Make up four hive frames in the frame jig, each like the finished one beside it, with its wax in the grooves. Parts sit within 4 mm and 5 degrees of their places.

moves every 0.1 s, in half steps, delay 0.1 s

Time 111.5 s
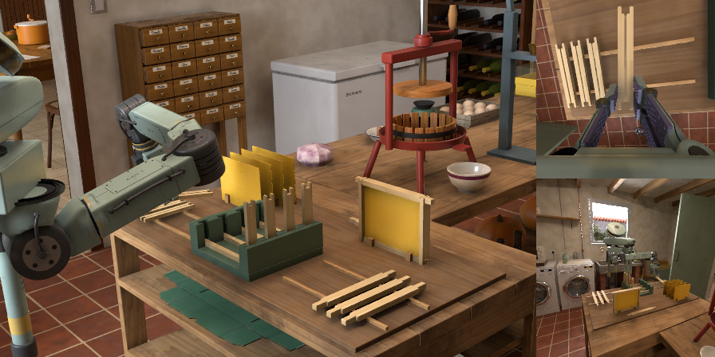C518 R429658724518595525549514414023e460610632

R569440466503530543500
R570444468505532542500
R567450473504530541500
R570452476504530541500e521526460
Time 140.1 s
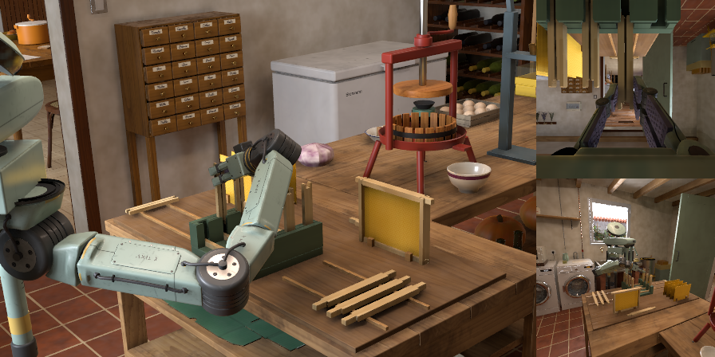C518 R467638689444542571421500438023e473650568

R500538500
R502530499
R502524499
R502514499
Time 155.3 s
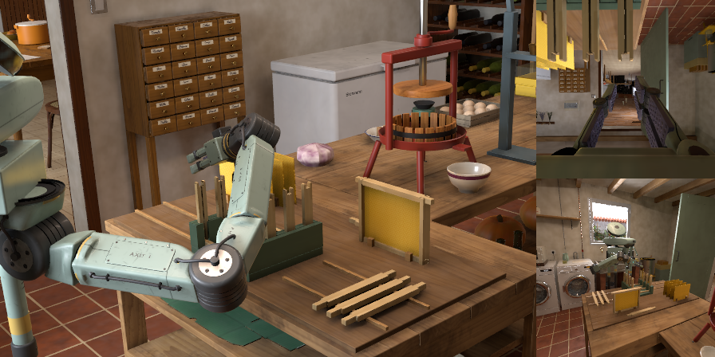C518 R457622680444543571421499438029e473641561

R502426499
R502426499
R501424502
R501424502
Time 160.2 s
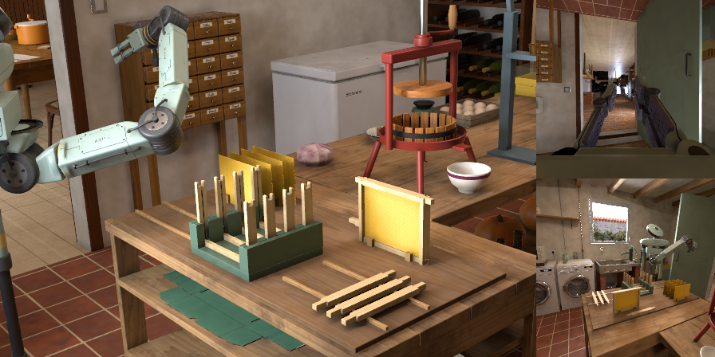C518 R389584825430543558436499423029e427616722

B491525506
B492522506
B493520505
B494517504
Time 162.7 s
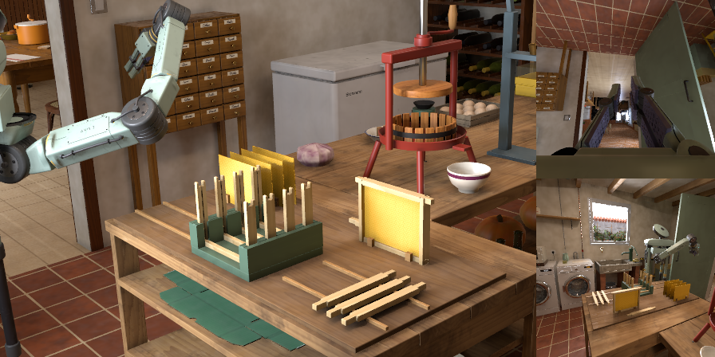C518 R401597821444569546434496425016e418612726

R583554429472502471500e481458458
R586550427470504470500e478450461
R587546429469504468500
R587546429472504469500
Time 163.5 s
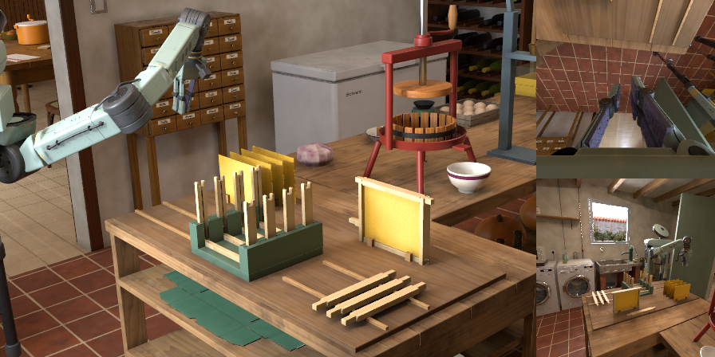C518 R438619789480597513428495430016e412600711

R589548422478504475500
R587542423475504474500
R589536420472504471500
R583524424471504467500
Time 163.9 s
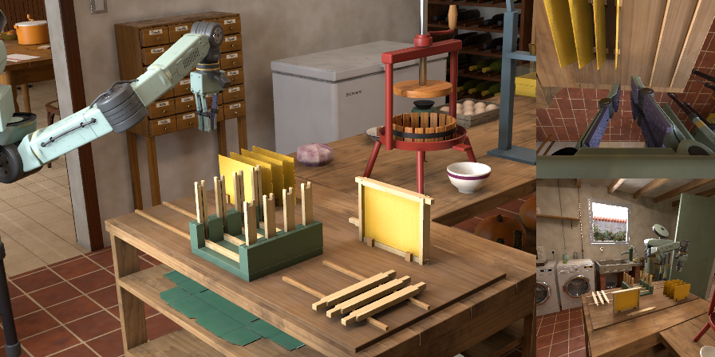C518 R459630770500600493426496433016e409598705

R574514429469504466500
R558502443468504464500
R543494455469504466500e491486497
R529492466472504469500e495492497
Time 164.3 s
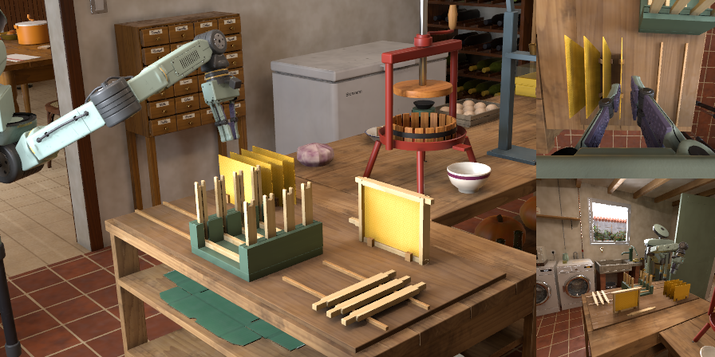C518 R471631758520594473423498436016e406594703

R521500475475502472500
R514510483481502479500
R507522489487502485500
R505528496
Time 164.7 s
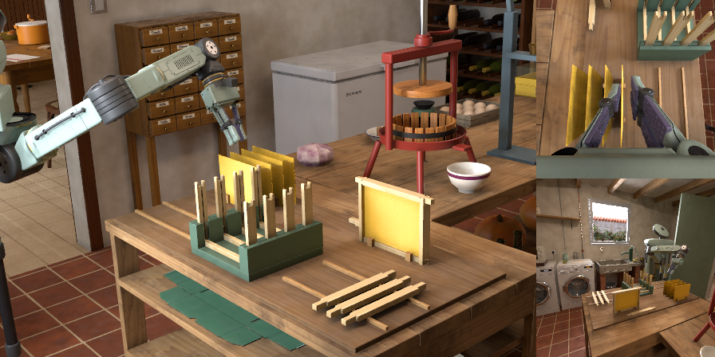C518 R475632752535583458422501438016e405593703

R502528499498500499500
R501516502
R501506502
R500502500
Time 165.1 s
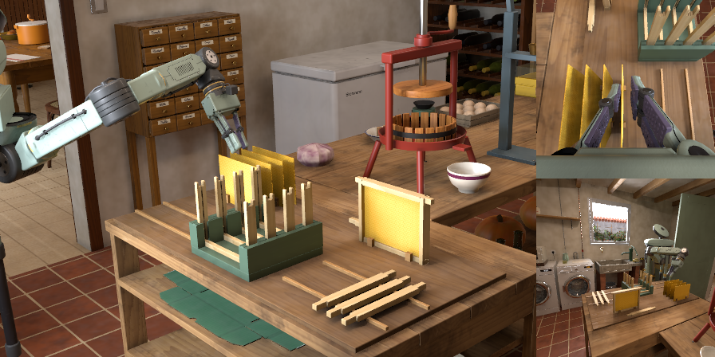C518 R475637752537582456422502438016e406594703

hold
hold
hold
R499510504
R499520509
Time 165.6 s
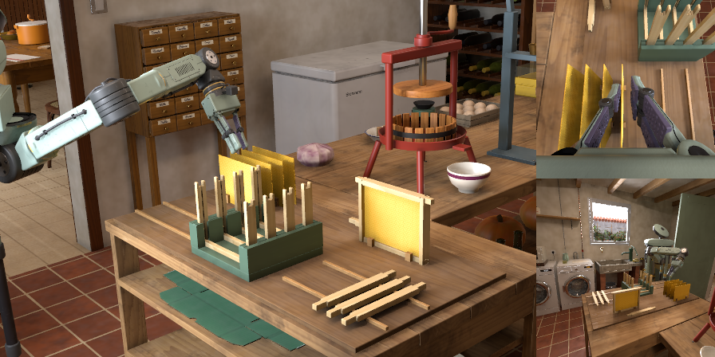C518 R475637752537582456422502438016e406594702

R497536518
R497546524
R498550520
R499550509
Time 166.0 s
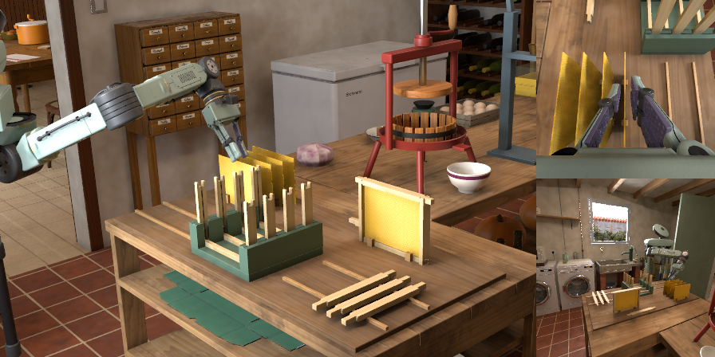C518 R475645756537582456422502438016e408597704

R501548502
R502544499
R502532501
R500520500
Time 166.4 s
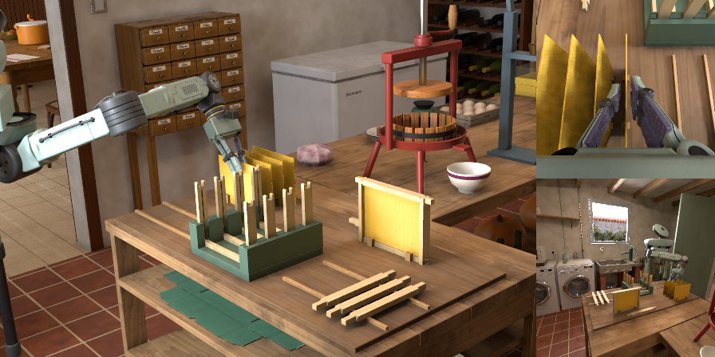C518 R475656757537582456422502438016e410602704

R498510501
R498504499
hold
hold
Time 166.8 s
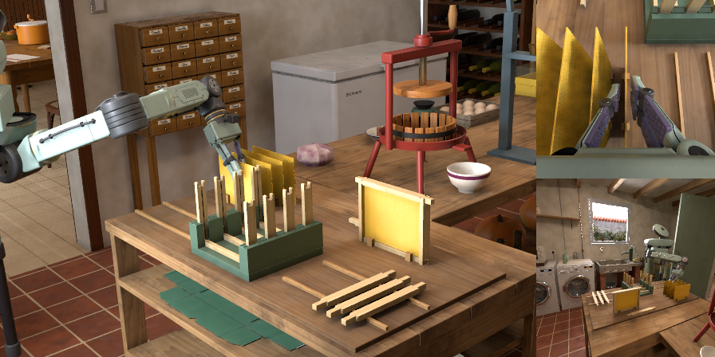C518 R475657757537582456422502438016e410603704

R500500500500500500484
hold
hold
hold
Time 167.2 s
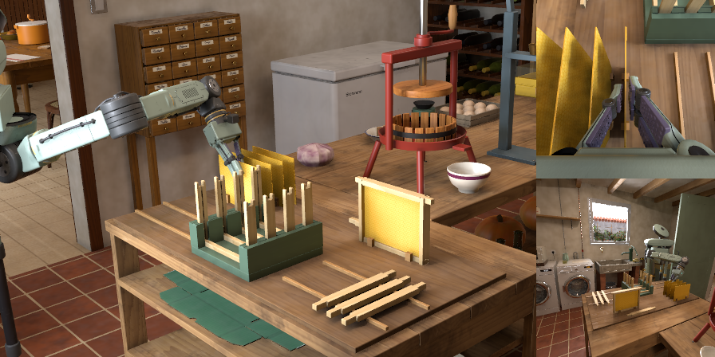C518 R475657757537582456422502438005e410603704

hold
hold
hold
hold
R500486500
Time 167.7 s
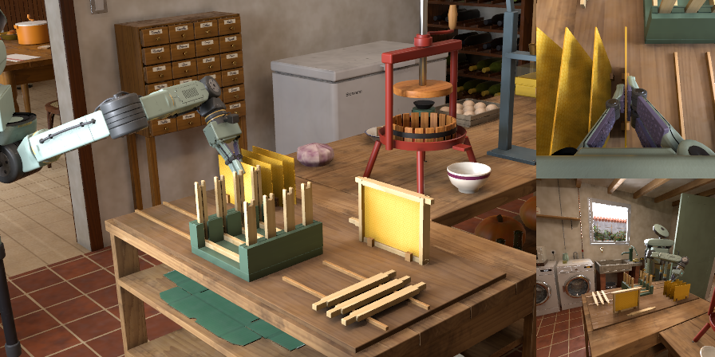C518 R475657757537582456422502438001e410603704

R500468500
R499448498
R502436493
R515426474
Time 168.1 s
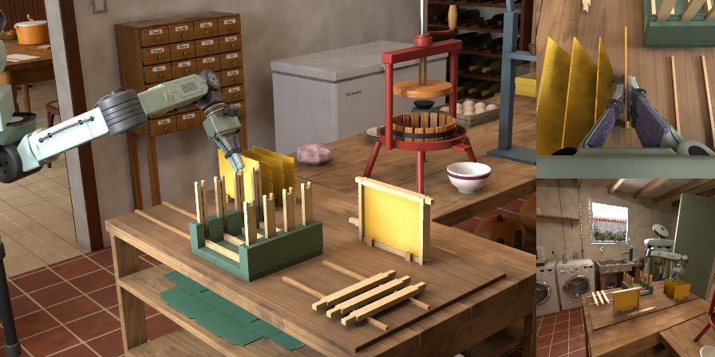C518 R475649756537582456422502438001e408598704

R534422454
R547422435
R554424425
R556424416
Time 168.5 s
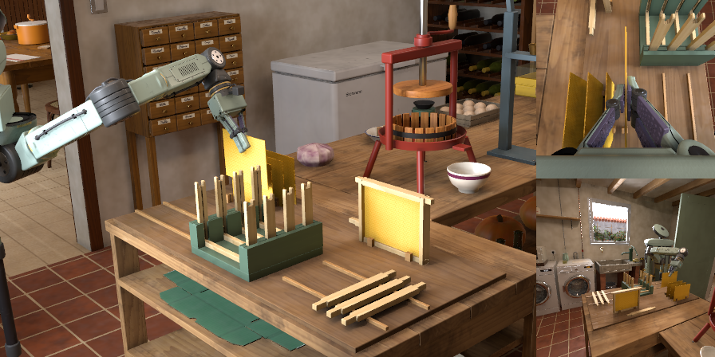C518 R481635748536582456422501438001e405594702

R553430413
R551430407
R544432405
R534436400498500499500
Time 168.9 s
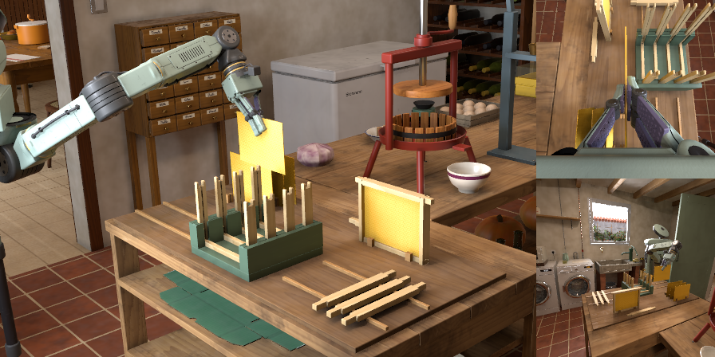C518 R492619729536582456422501438001e402590700

R526442396498500501500
R530454388498500501500
R538468384
R545482388496500499500
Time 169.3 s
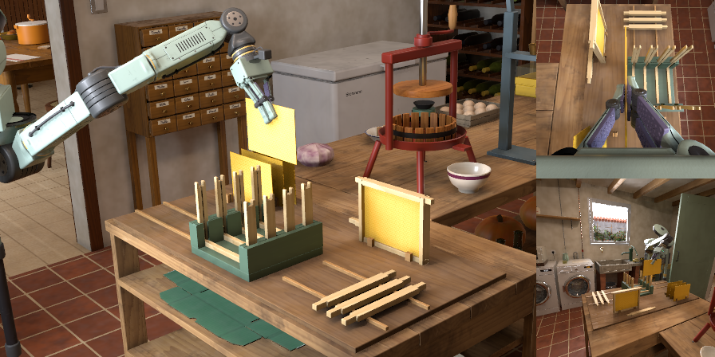C518 R499606706535583456422500438001e400588699

R548492397
R539510421
R525528453
R513534473
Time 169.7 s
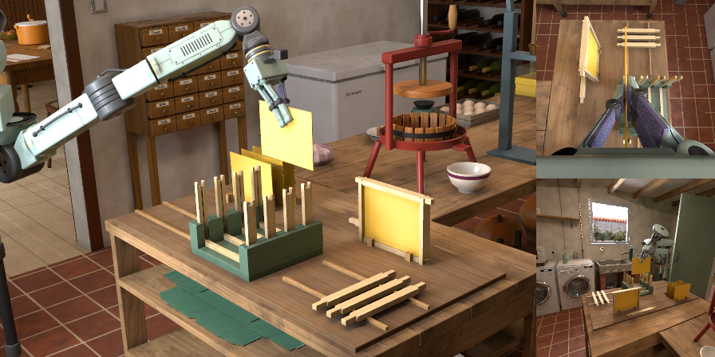C518 R507605684535582455422500438001e404591703

R504530493500500500500
R500518500
R499508502
hold
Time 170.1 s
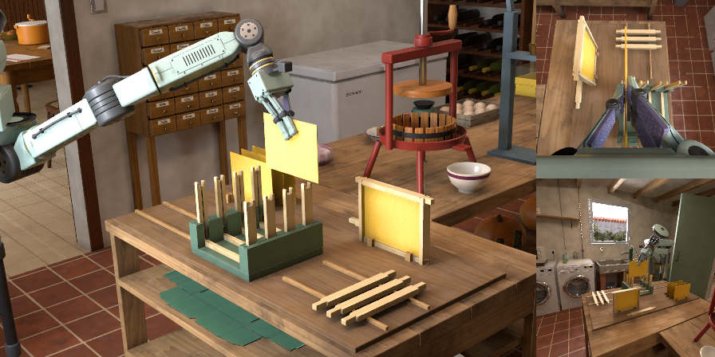C518 R509611681535582454421499438001e404593699

hold
hold
R495500510
R487500519
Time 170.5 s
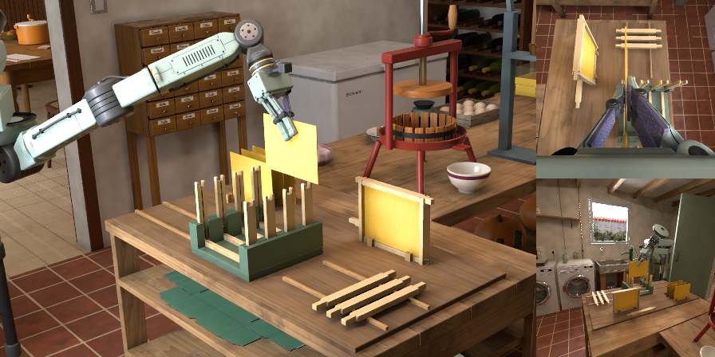C518 R509611681535582455421499438001e404593699

R477498526
R473500529500502500500
R477500528
R484500522
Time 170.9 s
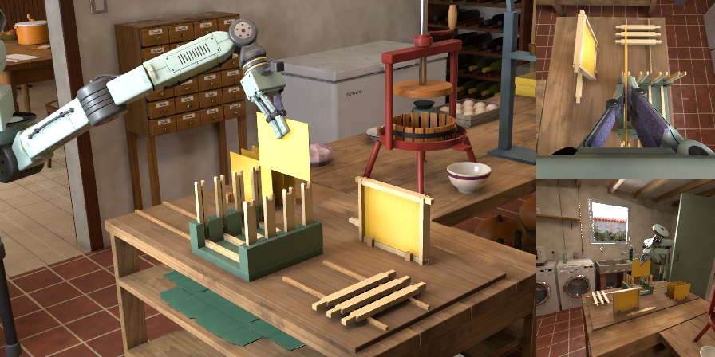C518 R504611688535581454421500439001e400591694

R491500511
hold
hold
R500500500
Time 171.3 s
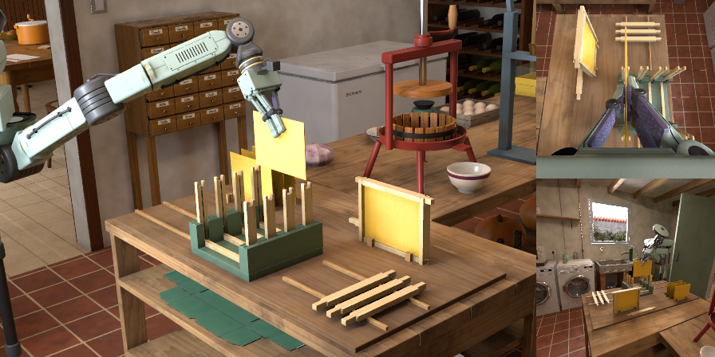C518 R503611689535582454421499439001e399591694

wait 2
R498502501
R496504501
R496506501
R498508501501500502500
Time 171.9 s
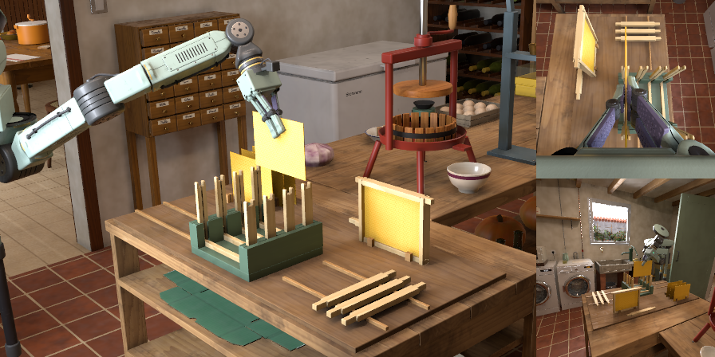C518 R502611689535582454421499439001e399591693

R500510500
R500512500
R500510500
R500510500
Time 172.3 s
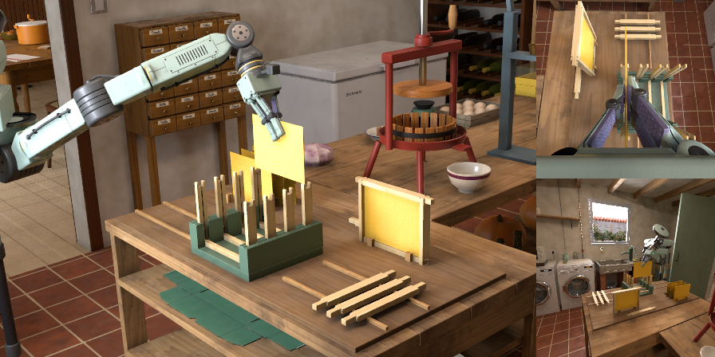C518 R502613689534582454421499439001e399591692

R500508500
R500506500
R500504500
R499504498
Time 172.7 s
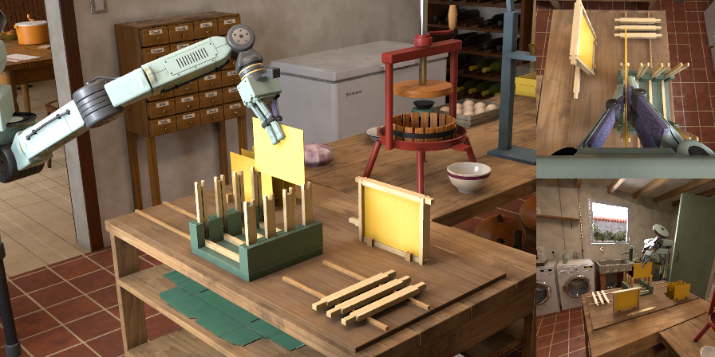C518 R502615689534582454421499439001e399592691

R500500500
hold
hold
hold
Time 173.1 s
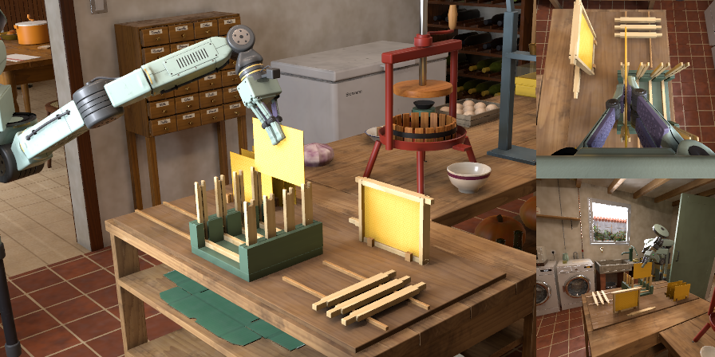C518 R502615689534582455421499439001e399592691

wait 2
R500494500
R500490500e502506499
R500492500e506510500
R500498500e504510499
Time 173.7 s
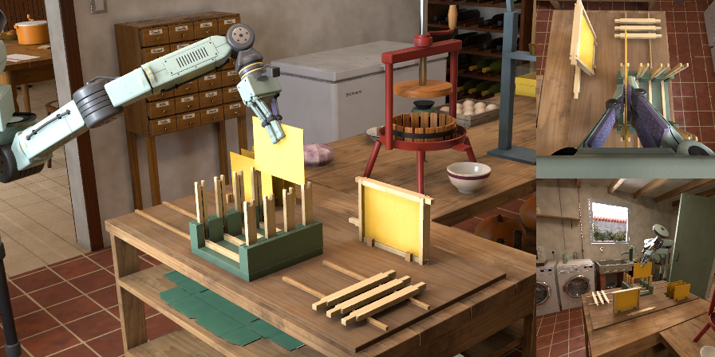C518 R502614689534582455421499439001e399593691

Re501506498
R500498500
hold
hold
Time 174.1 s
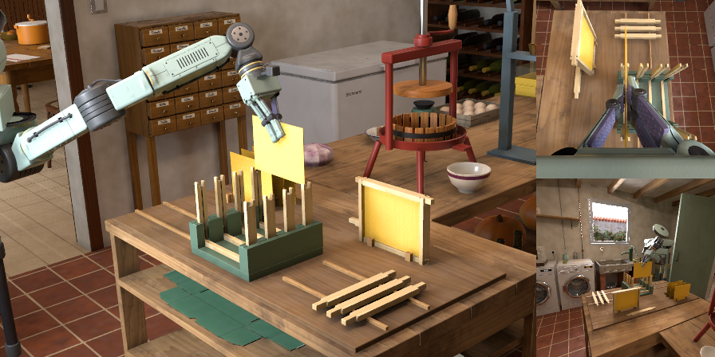C518 R502614689534582454421499439001e400594691

hold
R501500498
hold
R502504499
R500508500
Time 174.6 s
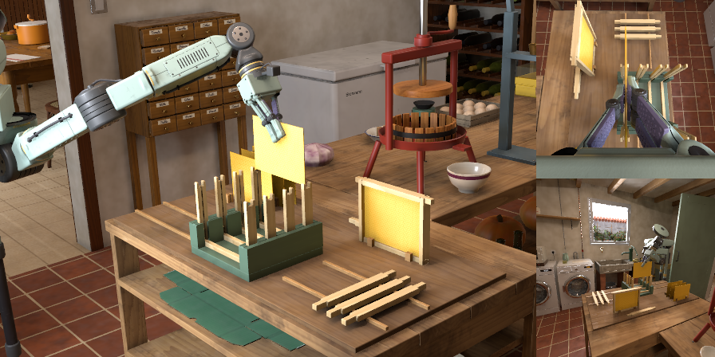C518 R502614689534582454421499439001e400594691

R500508500
R499506498
R500504500
R500504500
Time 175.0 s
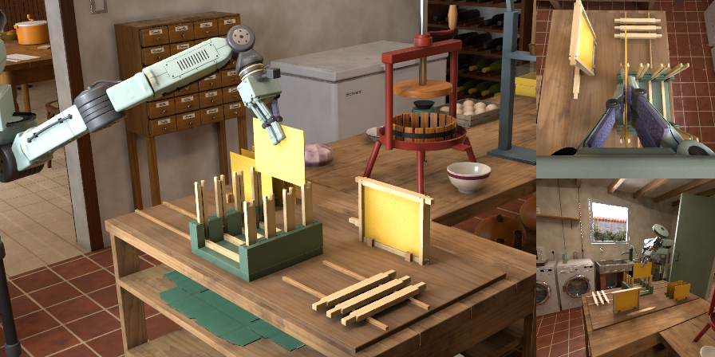C518 R502615689534582454421499439001e400594691

R500504500
R500506500
hold
R500504500
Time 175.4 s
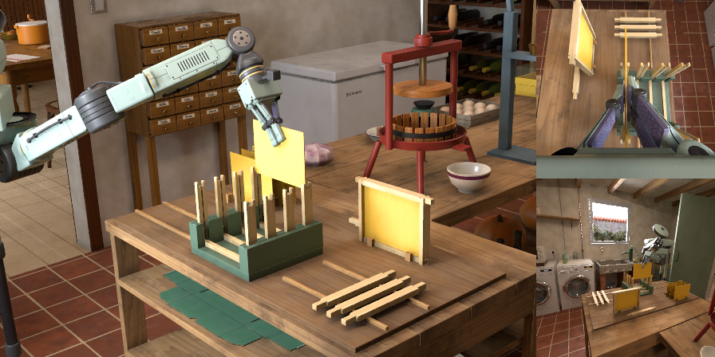C518 R502616689534582454421499439001e400595690

hold
hold
hold
R500512500
R500528500
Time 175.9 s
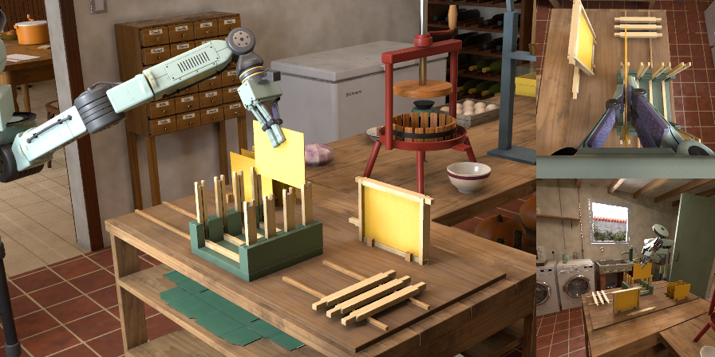C518 R502617689534582454421499439001e400595690

R501548498
R502560499
R500564500
R500566500
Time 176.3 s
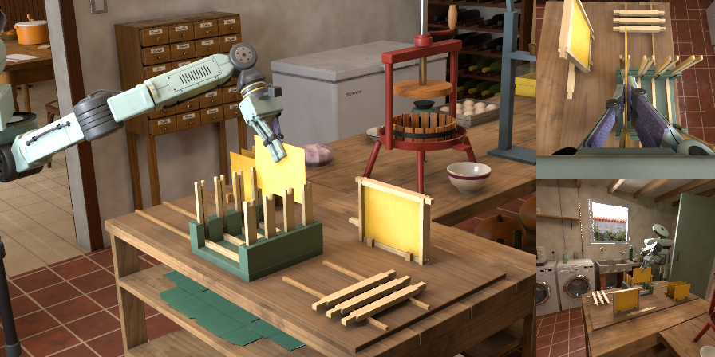C518 R502629689534582454421499439001e399600685

R500566500
R500566500500500500500
R500558500
R500548500
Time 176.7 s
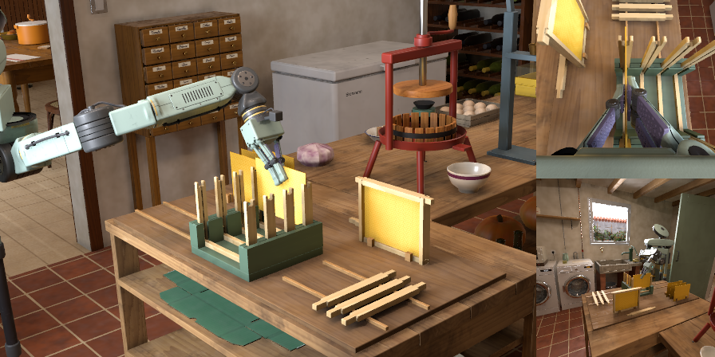C518 R502643689534582454421499439001e399606682

R500536500
R500522500
R498510501
R498504501
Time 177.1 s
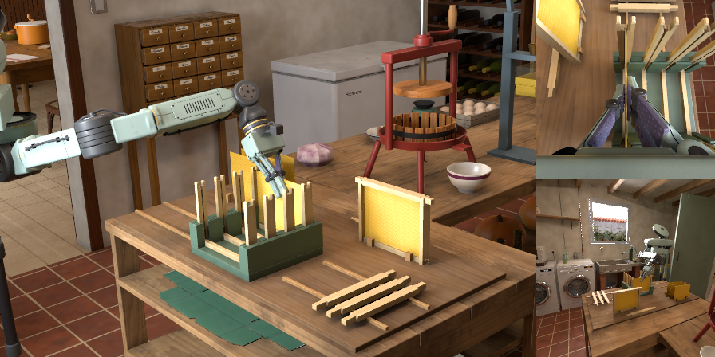C518 R502649689534582454421499439001e399608680

hold
hold
hold
R500500500500500500514
R500500500500500500510
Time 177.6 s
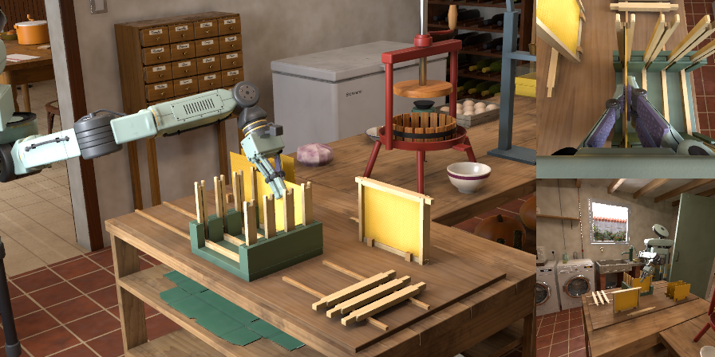C518 R502649689534582454421499439001e399609680

hold
hold
R500492500
R500478500
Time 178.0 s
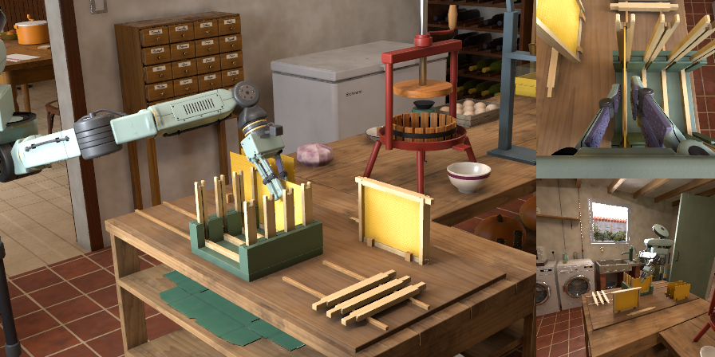C518 R502649689534582454421499439016e399609680

R500458500
R501434502
R499420511
R496420522501500502500
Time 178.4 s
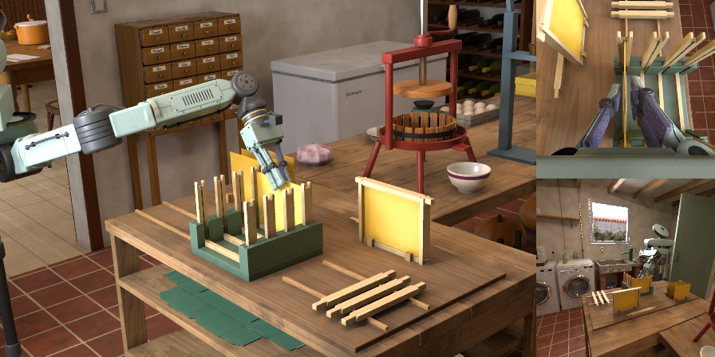C518 R502638689534582454421499439016e399603684

R493432544505500503500
R485450565507500504500
R475472587510500505500
R470492606510500505500
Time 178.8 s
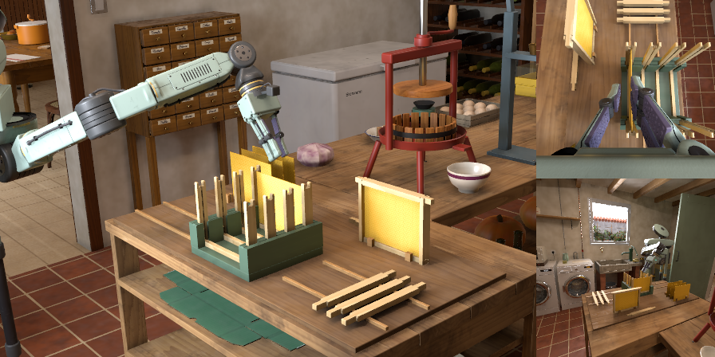C518 R500626698533584457421500439016e400598689

R467504617510500505500
R467510617510500505500
R465510617508500506500
R466506615506500505500
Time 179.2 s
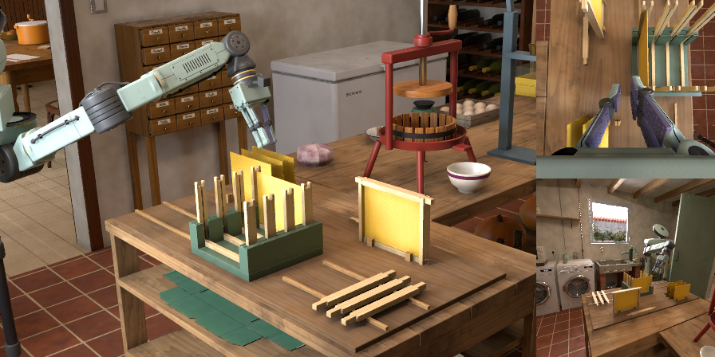C518 R493626725530589464421502438016e404596698

R466508615505500503500e523506547
R464516616
R467528598502500501500
R475536575502498501500
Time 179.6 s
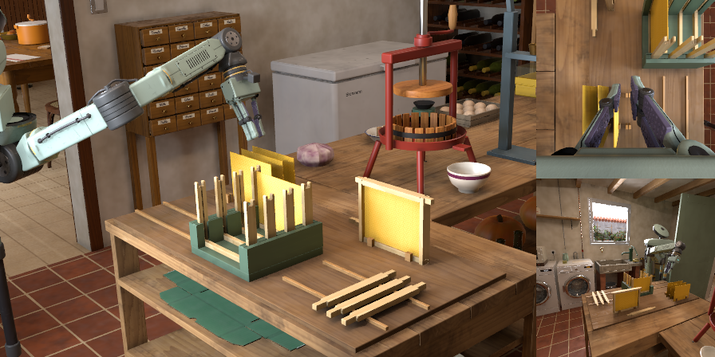C518 R486628747528590467421502438016e408597705

R484540545
R493538519
R499528502
R502514499
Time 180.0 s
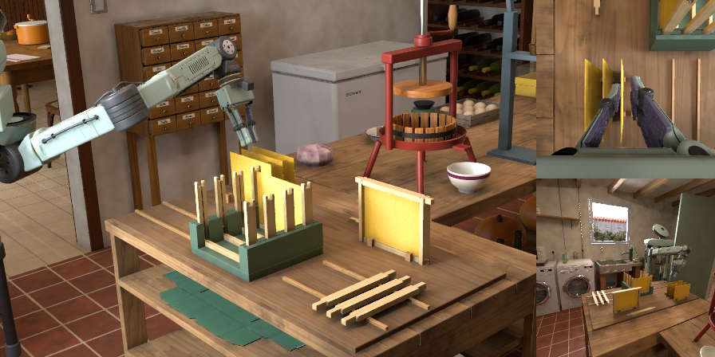C518 R483635758528590467422502438016e411600709

hold
hold
hold
R499508502
R498520507
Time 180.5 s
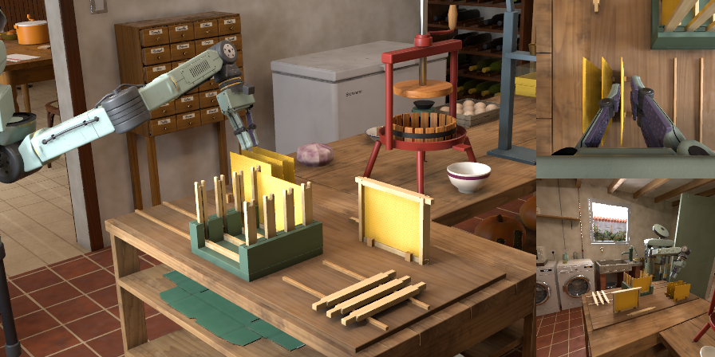C518 R483637758528590468422502438016e411600708

R499534517501500502500
R499544525
R500550521
R499552511
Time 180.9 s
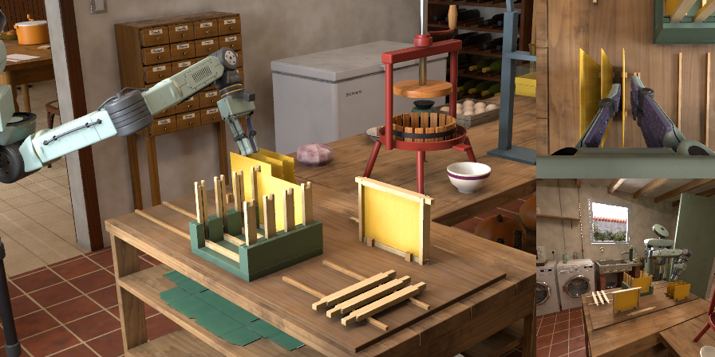C518 R482645762527591468422502438016e413605710

R499546504
R501542502
R501534502
R502520499
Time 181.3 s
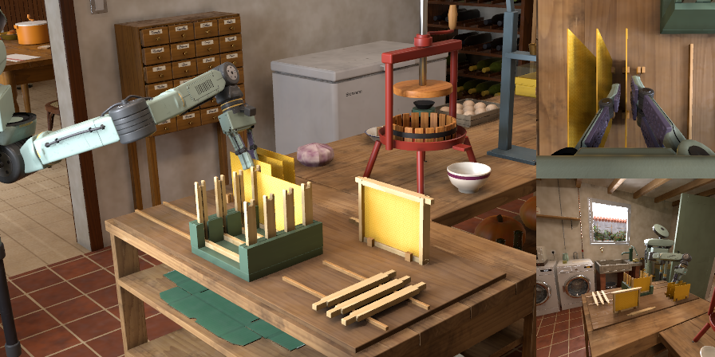C518 R483655763527591468422502438016e414609709

R499510498
R499504498
R500502500
hold
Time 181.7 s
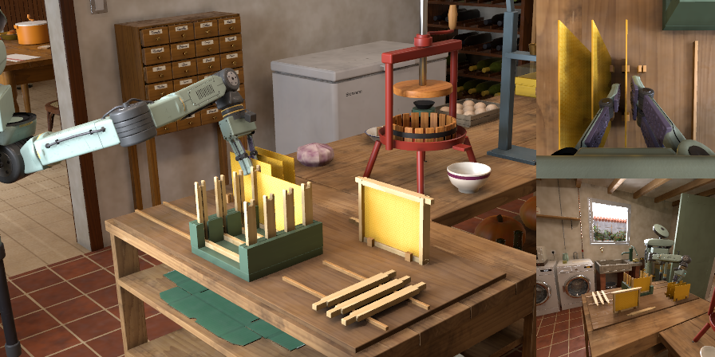C518 R483657763528591468422502438016e414609709

R500500500500500500484
R500500500
hold
hold
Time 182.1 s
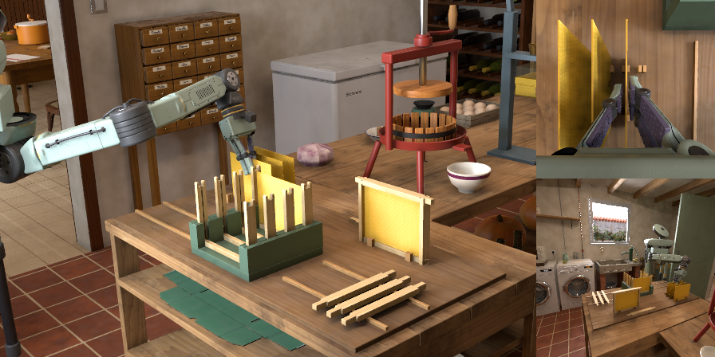C518 R483657763528591468422502438005e414609709

hold
hold
hold
hold
R500486500
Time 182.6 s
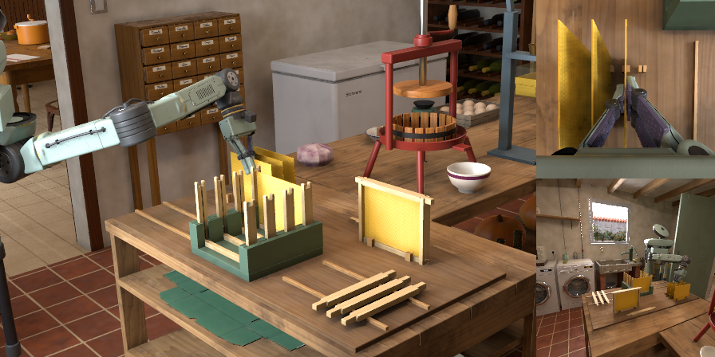C518 R483657763528591468422502438001e414609709

R500470500
R500450500
R503436497
R518424484
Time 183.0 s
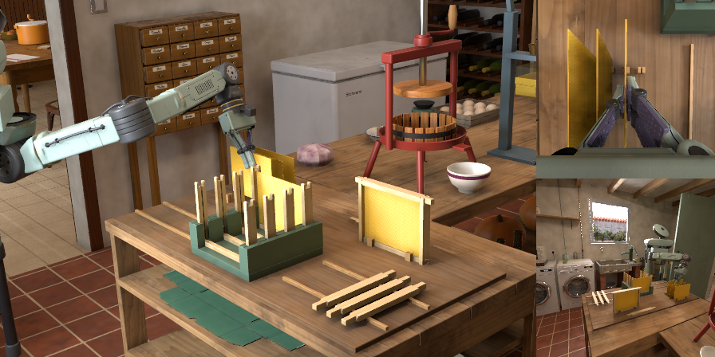C518 R483650763528591468422502438001e413605710

R534418469
R550418451
R558422438
R561424427
